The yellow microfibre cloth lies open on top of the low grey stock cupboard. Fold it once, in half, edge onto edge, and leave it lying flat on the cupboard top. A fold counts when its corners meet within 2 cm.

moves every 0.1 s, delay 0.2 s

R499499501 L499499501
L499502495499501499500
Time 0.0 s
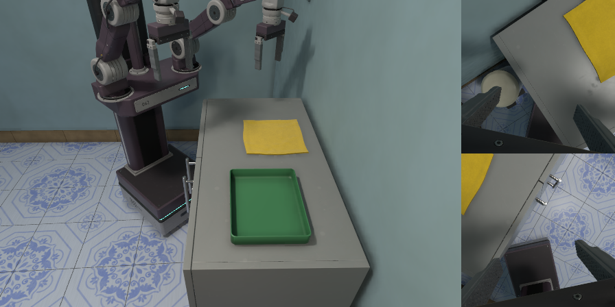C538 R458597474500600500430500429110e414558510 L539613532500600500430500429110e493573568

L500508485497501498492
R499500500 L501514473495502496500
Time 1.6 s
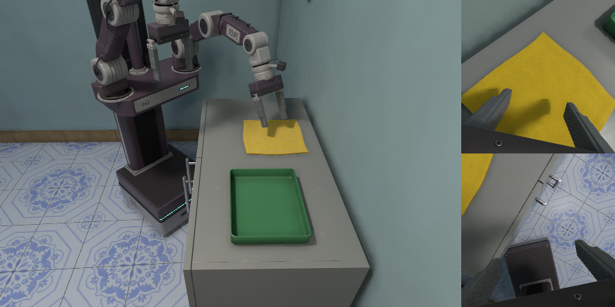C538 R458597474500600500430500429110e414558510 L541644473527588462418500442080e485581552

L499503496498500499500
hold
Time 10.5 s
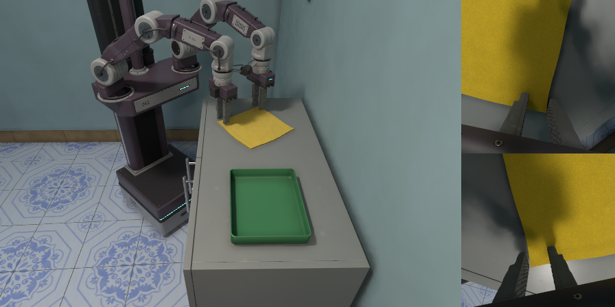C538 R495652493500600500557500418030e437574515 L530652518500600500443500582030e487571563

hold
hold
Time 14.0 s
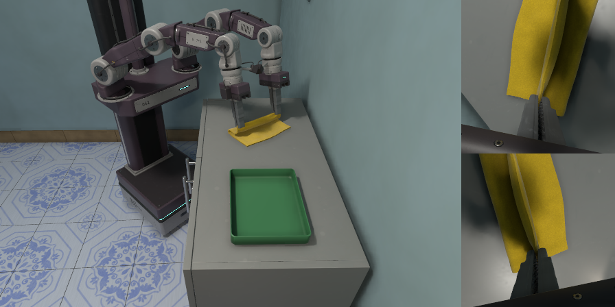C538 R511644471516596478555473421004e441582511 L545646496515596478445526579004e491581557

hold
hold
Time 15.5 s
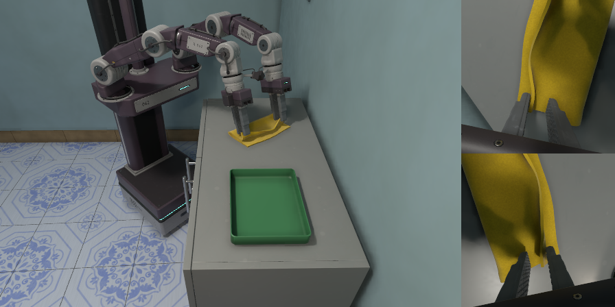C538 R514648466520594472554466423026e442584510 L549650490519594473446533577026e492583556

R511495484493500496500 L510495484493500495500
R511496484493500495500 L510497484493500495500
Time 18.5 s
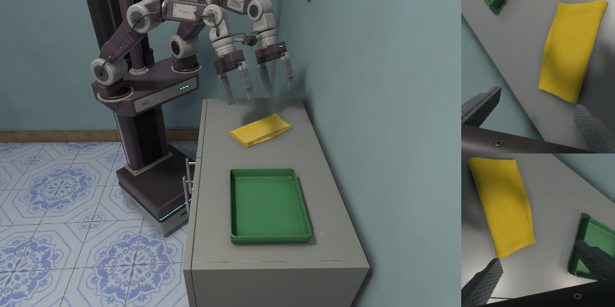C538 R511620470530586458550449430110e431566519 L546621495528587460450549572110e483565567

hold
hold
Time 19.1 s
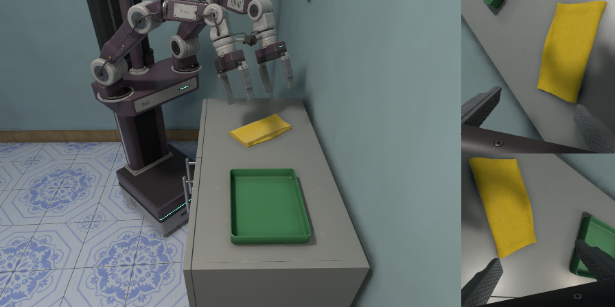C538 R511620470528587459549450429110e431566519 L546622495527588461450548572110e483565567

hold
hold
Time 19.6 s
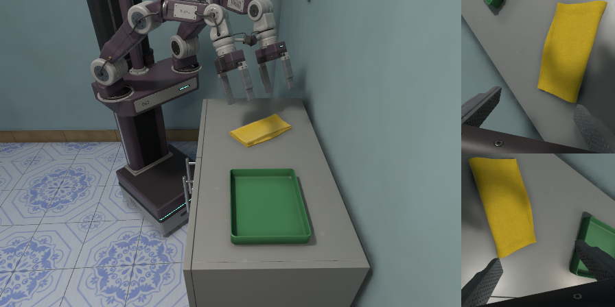C538 R511620470528587459549450429110e431566519 L546622495527588461450548572110e483565567

done
